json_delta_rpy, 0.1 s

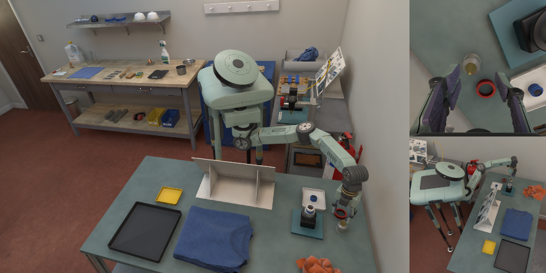R 782 292 956, 0 0 -100, -82 -58 0, 55. Base. Camera 1417 -319 1977, -80 6 -59, 15 98 -11

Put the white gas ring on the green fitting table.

{"arm": {"position": {"x": -6.5, "y": -14.8, "z": 11.7}, "rotation": {"roll": 0.0, "pitch": -0.2, "yaw": 0.0}, "grip": 0.41}}
